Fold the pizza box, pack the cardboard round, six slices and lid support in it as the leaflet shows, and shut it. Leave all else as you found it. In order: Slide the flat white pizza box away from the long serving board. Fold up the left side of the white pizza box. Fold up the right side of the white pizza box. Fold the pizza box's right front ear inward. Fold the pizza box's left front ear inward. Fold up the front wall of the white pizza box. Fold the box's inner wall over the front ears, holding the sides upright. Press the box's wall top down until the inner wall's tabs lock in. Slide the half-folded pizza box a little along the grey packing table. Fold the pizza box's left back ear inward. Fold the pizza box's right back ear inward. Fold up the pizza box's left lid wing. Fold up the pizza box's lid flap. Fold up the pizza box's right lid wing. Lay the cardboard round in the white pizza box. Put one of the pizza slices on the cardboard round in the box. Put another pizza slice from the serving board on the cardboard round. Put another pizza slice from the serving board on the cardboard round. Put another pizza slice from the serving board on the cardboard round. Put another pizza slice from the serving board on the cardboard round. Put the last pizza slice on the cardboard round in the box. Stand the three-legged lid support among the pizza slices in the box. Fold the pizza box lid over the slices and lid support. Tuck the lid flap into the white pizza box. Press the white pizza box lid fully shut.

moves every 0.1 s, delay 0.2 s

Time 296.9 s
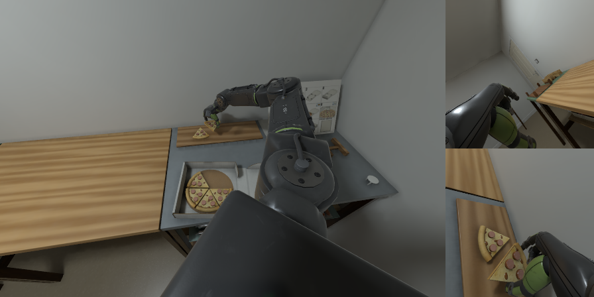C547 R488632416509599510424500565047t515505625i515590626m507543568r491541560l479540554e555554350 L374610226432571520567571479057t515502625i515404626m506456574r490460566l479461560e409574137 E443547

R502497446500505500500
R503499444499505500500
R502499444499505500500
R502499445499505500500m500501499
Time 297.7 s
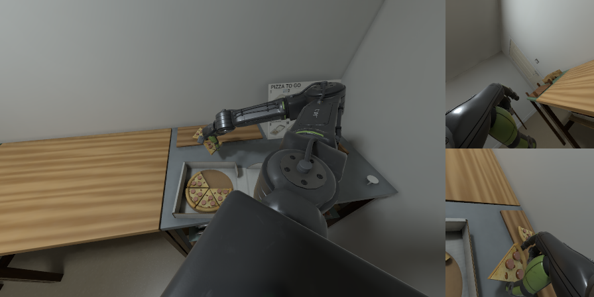C547 R490631368510599509436499577046t515506625i515589626m507544567r491541560l479540554e573554341 L374610226432570520567571479057t515502625i515404626m506456574r490460566l479461560e409574137 E443547

R501512457499504500500
R501523468499503500500
R501531483
R501533494
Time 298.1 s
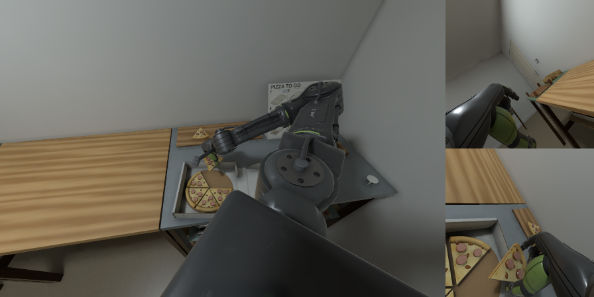C547 R491636350511599508441500581046t515506625i515589626m507544567r491541560l479540554e568555345 L374610226432570521567571479057t515502625i515404626m506456574r490460566l479461560e409574137 E443547

R502526499
R502517499
R501510499
R500506499500499500500
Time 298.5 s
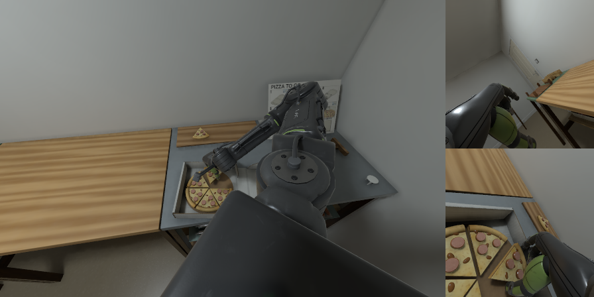C547 R492647348511599508441500581046t515506625i515589626m507544567r491541560l479540554e561558348 L374610226432571520567571479057t515502625i515404626m506456574r490460566l479461560e409574137 E443547

R497502499500496500500
R494499498500494500500
R493499498500493500500
R494500498500494500500
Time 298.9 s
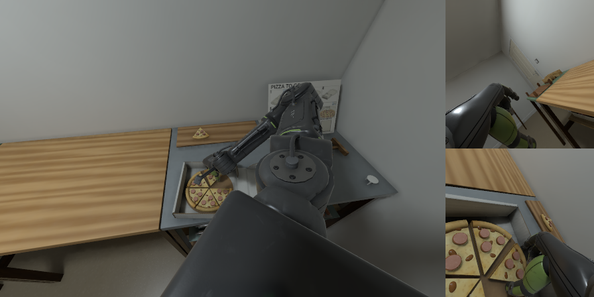C547 R490650348511599508437500578046t515506625i515589626m507544567r491541560l479540554e560558348 L374610226432571520567571479057t515502625i515404626m506456574r490460566l479461560e409574137 E443547

R497500499
R499501499
hold
hold
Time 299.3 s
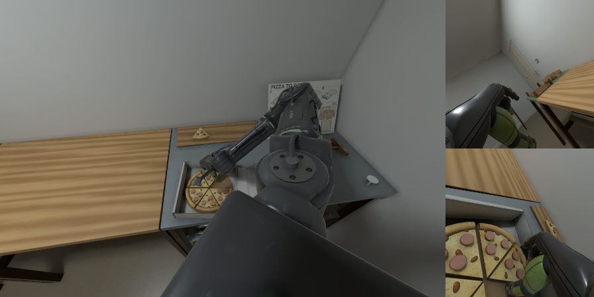C547 R488650348510599509433500574045t515506625i515589626m507544567r491541560l479540554e559559349 L374610226432571520567571479057t515502625i515404626m506456574r490460566l479461560e409574137 E443547

hold
Rt500502500i500498500
R501499499t500499500i499500500
R501498499i500501500
R501497499
R501491499
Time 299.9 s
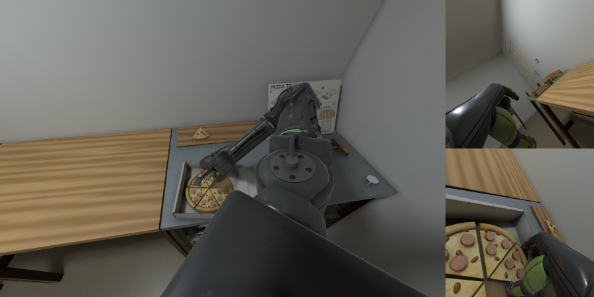C547 R488650348510599509433501574046t515506625i515589626m507544567r491541560l479540554e559559349 L374610226432571520567571479057t515502625i515404626m506456574r490460566l479461560e409574137 E443547

R501483499
R500468499m500500501r500500501l500500501
R499455501500501500500t500499500m500499504r500500502l500499502
R497460511500506501500t500498500i500501500m500499505r500499503l500499504
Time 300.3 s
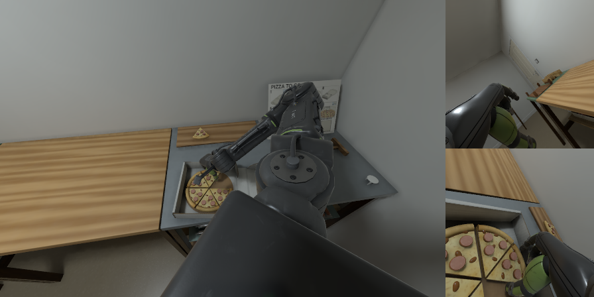C547 R488645347510599509433501575047t515505625i515590626m507544567r491541560l479540554e564557347 L374610226432571520567571479057t515502625i515404626m506456574r490460566l479461560e409574137 E443547

R495473522500512501500m500499505r500499503l500499504
R492487529500516501500
R490496530500518502500t500499500r500500502
R491499531500518502500m500500501
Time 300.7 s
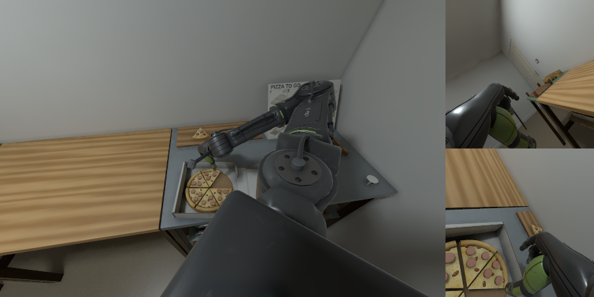C547 R486630354510599507443500582048t515504625i515591626m507543573r491540563l479539558e565555346 L374610226432570521567571479057t515502625i515404626m506456574r490460566l479461560e409574137 E443547

R491499531501518502500r499500502
R493498531501518502500
R494498531500518502500
R493498530500517502500
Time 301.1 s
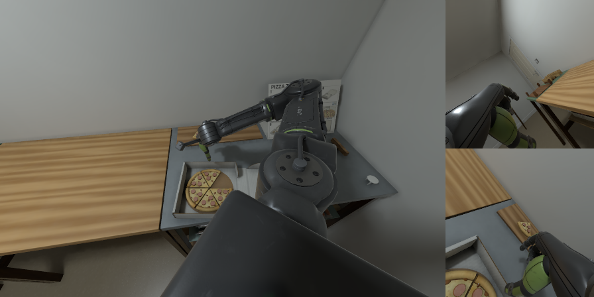C547 R482630368509600505468498595049t515503625i515591626m507543574r490540565l478539559e557555349 L374610226432571520567571479057t515502625i515404626m506456574r490460566l479461560e409574137 E443547

R492498530501517502500
R492498530501518502500e477499507
R491498530500518502500e473498507
R491497530500518502500
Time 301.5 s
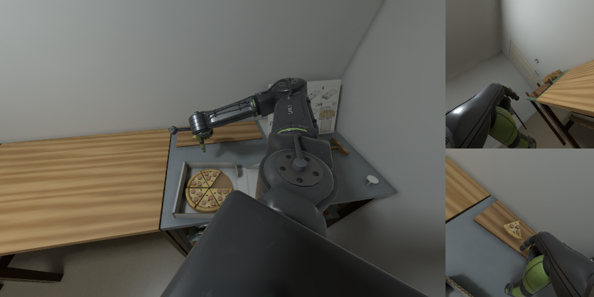C547 R478630382506600502495498600049t515503625i515591626m507543574r490540566l478539559e548556352 L374610226432571520567571479057t515502625i515404626m506456574r490460566l479461560e409574137 E443547

R492498530501518502500
R492499530501517502500
R492499530500517502500
R492498529500518502500
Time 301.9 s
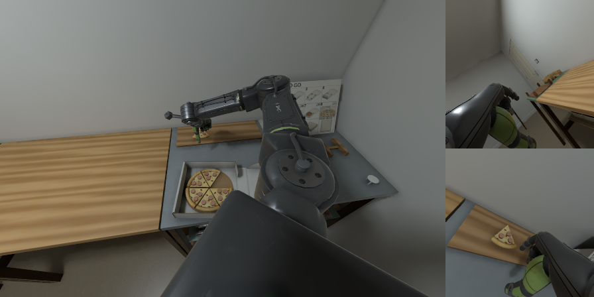C547 R474629396504600501523498597049t515503625i515591626m507543574r490540566l478539559e536556354 L374609226432571520567571479057t515502625i515404626m506456574r490460566l479461560e409574137 E443547

R492500529501517502500
R492509526501515502500
R494516521501512501500
R496512512501507501500
